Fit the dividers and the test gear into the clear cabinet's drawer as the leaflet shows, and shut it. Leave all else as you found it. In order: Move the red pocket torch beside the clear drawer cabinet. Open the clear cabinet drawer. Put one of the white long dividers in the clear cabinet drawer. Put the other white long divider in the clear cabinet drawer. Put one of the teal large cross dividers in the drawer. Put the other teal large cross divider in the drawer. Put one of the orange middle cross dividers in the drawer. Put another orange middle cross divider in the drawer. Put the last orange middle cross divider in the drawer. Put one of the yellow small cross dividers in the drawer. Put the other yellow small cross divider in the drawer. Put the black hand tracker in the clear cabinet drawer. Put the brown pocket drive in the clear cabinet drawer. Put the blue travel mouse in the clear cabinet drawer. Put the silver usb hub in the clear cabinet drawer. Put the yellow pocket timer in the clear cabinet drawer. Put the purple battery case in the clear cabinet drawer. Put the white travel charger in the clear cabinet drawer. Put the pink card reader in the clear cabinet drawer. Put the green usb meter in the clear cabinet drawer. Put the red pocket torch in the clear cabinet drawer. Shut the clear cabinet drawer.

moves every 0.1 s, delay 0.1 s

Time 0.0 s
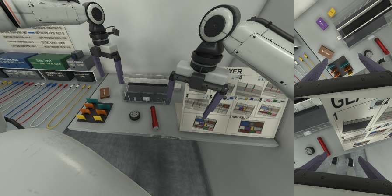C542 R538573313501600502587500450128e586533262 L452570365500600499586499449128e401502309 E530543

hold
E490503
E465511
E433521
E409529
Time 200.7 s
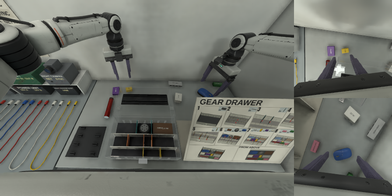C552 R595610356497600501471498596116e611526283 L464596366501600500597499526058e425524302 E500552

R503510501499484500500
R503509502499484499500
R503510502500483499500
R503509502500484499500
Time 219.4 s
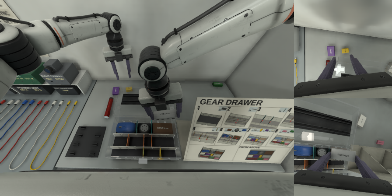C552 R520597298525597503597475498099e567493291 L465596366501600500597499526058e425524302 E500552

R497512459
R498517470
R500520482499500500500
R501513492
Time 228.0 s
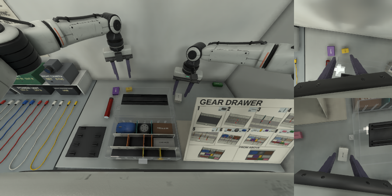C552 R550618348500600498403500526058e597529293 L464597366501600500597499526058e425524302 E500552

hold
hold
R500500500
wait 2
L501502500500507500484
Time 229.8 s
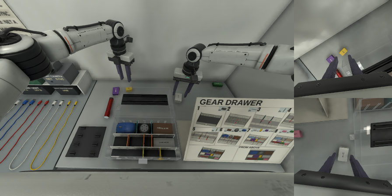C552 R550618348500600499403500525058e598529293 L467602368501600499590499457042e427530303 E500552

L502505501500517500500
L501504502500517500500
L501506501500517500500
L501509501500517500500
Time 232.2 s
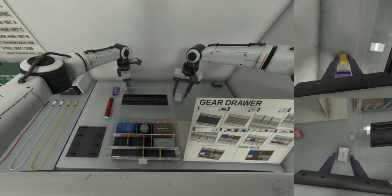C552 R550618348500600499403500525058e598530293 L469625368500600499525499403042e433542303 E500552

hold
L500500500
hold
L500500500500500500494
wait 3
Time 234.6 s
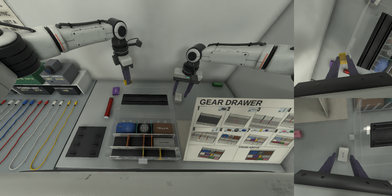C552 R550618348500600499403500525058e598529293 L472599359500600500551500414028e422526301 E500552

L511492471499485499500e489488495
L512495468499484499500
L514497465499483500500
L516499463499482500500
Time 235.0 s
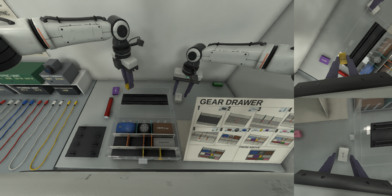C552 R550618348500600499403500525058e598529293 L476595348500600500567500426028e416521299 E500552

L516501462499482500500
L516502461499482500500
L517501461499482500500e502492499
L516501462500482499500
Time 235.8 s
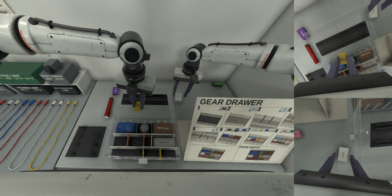C552 R550618348500600499403500525058e598529293 L490595312500600500597500475028e418516299 E500552

L515505463499483499500
L513509464499489500500
L511512465e517499503
L509514468
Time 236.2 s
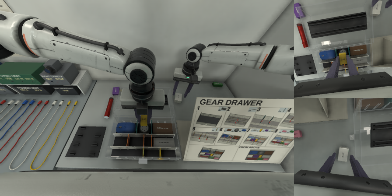C552 R550618348500600499403500525058e598529293 L496598297501600500600499497028e424514300 E500552

L507515473
L505515480
L503513488
L501512494
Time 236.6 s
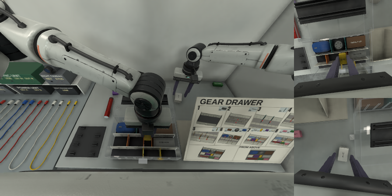C552 R550617348500600499403500525058e598529293 L500604283501600499600499498028e431515301 E500552

L500511497
L500506499
hold
L500500500
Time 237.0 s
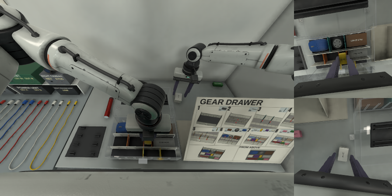C552 R550618348500600499403500525058e598529293 L500609281501600499600499498028e433518302 E500552

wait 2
L500507500
L499514500500501499500
L500514500
L500510500
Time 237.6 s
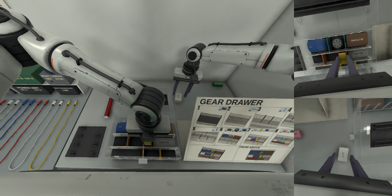C552 R550618348500600499403500525058e598529293 L500612281501600499600499497028e433520302 E500552

L500506500
hold
L500500500
hold
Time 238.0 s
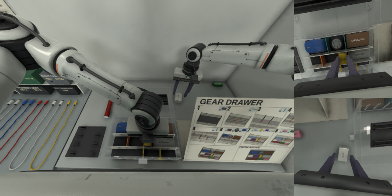C552 R550618348500600499403500525058e598529293 L500615281501600499600498497028e433521303 E500552

hold
L500500500500500500514
L500500500500500500506
hold
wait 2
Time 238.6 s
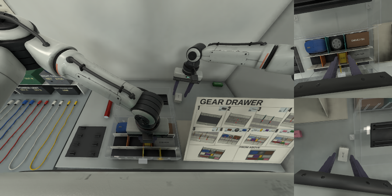C552 R550618348500600499403500525058e598529293 L500615281501600499600498497040e433521303 E500552

hold
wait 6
L500493501
L500485501e498488498
L499482501
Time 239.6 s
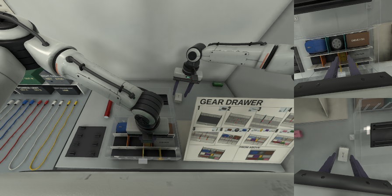C552 R550618348500600499403500525058e598529293 L500614281502600499600498497034e433521302 E500552

L498482502500500500540
L494481507500503500540
L490480513500507501540
L487481517500508501530
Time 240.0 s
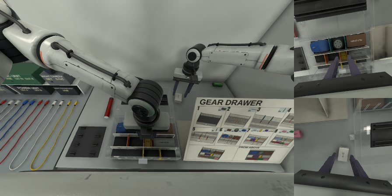C552 R550618348500600499403500525058e597529293 L499606283502600499600498495047e429516301 E500552

L485485520500508500500
L482490524500511500500
L479494528500515501500
L477498531500517501500
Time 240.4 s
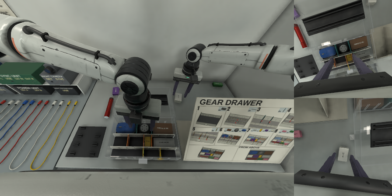C552 R550618348500600499403500525058e598529293 L492599292501600499598499481077e419514299 E500552

L476500534500517500500
L475501534500517500500
L474502533501517500500e481504492
L474502534501517501500
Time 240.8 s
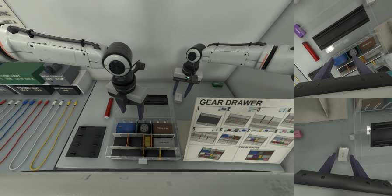C552 R550618348500600499403500525058e598529293 L482598307501600498590498456077e408517296 E500552

L475501534501517501500
L476502533500517500500
L476502534500517500500
L475501534501517500500
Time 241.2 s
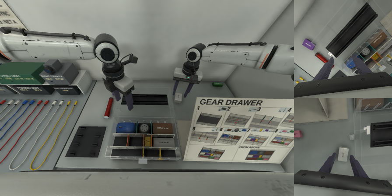C552 R550618348500600499403500525058e598529293 L472599320500600499578499437077e402520293 E500552

L475501534501517500500
L475501534501517501500e498502499
L475502534501517501500
L477505534501517500500
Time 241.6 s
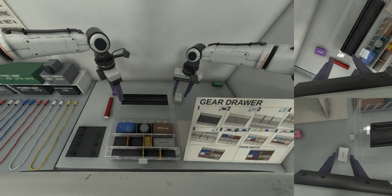C552 R550618348500600499403500525058e598529293 L460600337500600498556498417077e399522292 E500552

L479510534501517500500
L483515535501517500500
L486521535501516501500
L490527532501515501500e521514512
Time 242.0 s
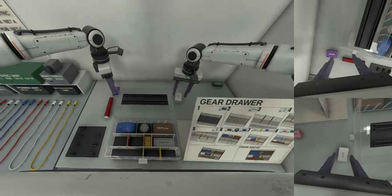C552 R550618348500600499403500525058e598529293 L451603352500600498533498406077e402527294 E500552

L493529528501514500500
L496529521501509500500
L498526513
L500515507
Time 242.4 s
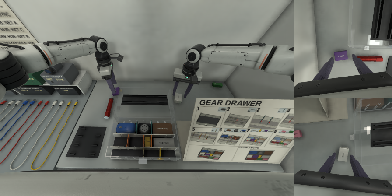C552 R550619348500600499403500525058e597530293 L448617363500600498514498401077e411535299 E500552

hold
hold
L500500500
hold
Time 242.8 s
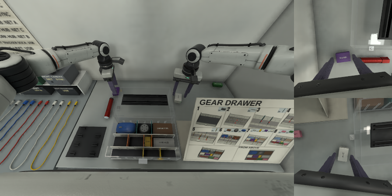C552 R550618348500600499403500525058e597530293 L447620365500600498514499401077e413537299 E500552

hold
hold
L500506500
L499512499
L499513499
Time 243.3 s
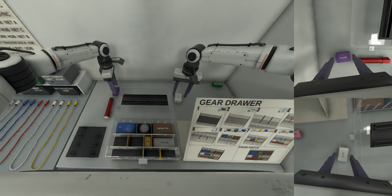C552 R550618348500600499403500525058e597530293 L447621365500600499514499401077e413538299 E500552

L499510500
L500505500
hold
L500500500
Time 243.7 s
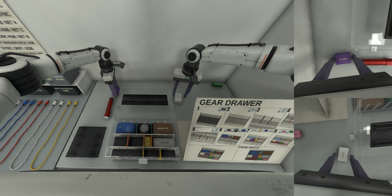C552 R550618348500600499403500525058e597530293 L447626365500600499514499401077e414540299 E500552

hold
hold
L500500500500500500493
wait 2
L500500500500500500493
hold
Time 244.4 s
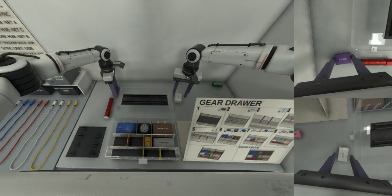C552 R550618348500600499403500525058e597530293 L447626365500600499514499401070e413540299 E500552

L500500500500500500493
hold
L500500500500500500493
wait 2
L500486500
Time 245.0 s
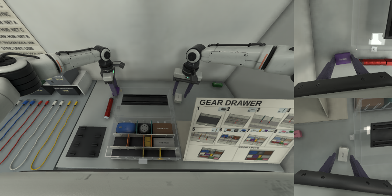C552 R550618348500600499403500525058e597530293 L447626365500600499514499401063e413540299 E500552

L500471499
L500464497500496500500e491479498
L500465494500491500500
L501467491500489500500
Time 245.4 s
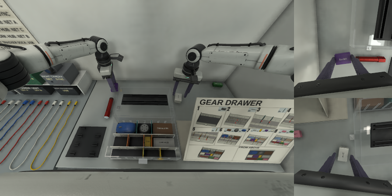C552 R550618348500600499403500525058e597529293 L447613364499600499518500402063e411534298 E500552

L502470489499489500500
L504476486499487500500
L507482482499486500500e490486493
L509486479500485500500
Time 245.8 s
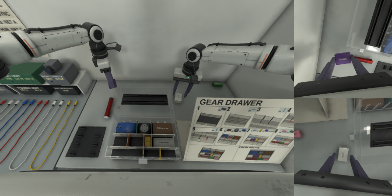C552 R550618348500600499403500525058e598529293 L448601359500600499537499407063e406527296 E500552

L510488478500485500500
L511490477499485500500
L512492475499485499500
L514495473499485499500
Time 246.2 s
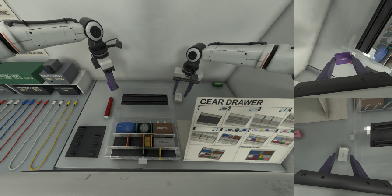C552 R550617348500600499403500525058e598529293 L453596349500600499557500418063e402522293 E500552

L515498471499484500500e495492496
L517499470499483500500
L518500470500483500500
L518502469499484500500
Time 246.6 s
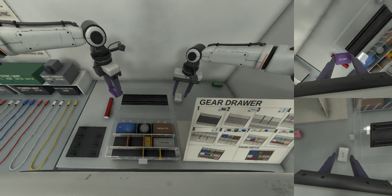C552 R550618348500600499403500525058e597529293 L459596336500600499576500435063e399520291 E500552

L518501469499484499500
L519501470499483499500
L519501471500483500500e506493501
Re499497500 L519501470500484500500
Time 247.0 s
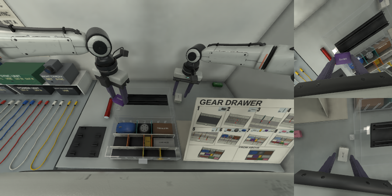C552 R550618348500600499403500525058e598529293 L467596322501600499590499456063e399518291 E500552

L518501469499484500500
L518500469499483499500
L518501469499483499500
L518503469500484500500
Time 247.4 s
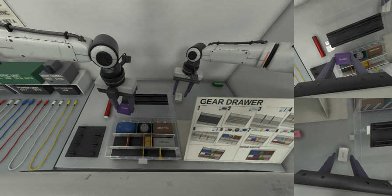C552 R550617348500600499403500525058e597528293 L475596309501600500598499480063e403515292 E500552

L517505468500485500500
L515508467499491500500e515496507
L513511466499497500500
L512514466
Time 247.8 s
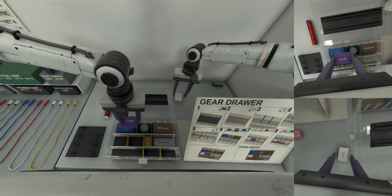C552 R550618348500600499403500525058e597528293 L482600294500600500600500497063e409514295 E500552

L510516469
L507515479
L503513488
L501511493
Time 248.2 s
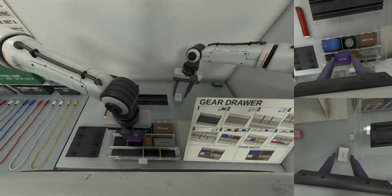C552 R550618348500600499403500525058e597528293 L486606283500600500600500497063e416516298 E500552

L501510496
L501506499
hold
hold
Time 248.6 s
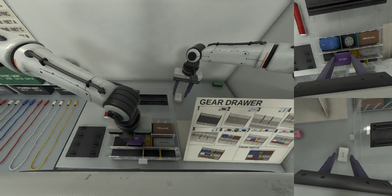C552 R550618348500600499403500525058e597528293 L486610281501600499600499497063e418518299 E500552

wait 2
L500505501500500499500
L501511501
L501512501e503505502
L500510500
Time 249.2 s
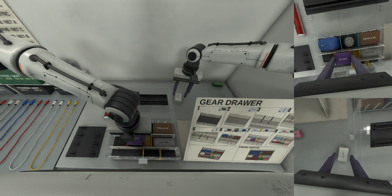C552 R550618348500600499403500525058e597528293 L486613282501600499600499497063e418520300 E500552

L500506500
hold
hold
hold
hold
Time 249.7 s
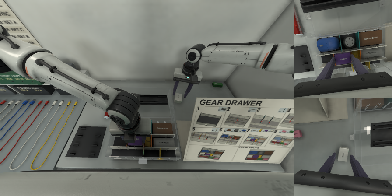C552 R550618348500600499403500525058e597528293 L486615282501600499600499497063e419521300 E500552

L500500500500500500514
L500500500500500500505
hold
hold
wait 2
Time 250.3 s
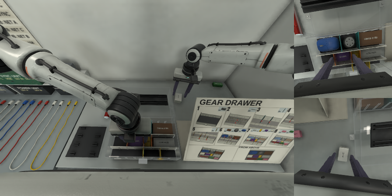C552 R550618348500600499403500525058e597528293 L486615282501600499600499497069e419521300 E500552

hold
hold
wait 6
L500492501
L500485501
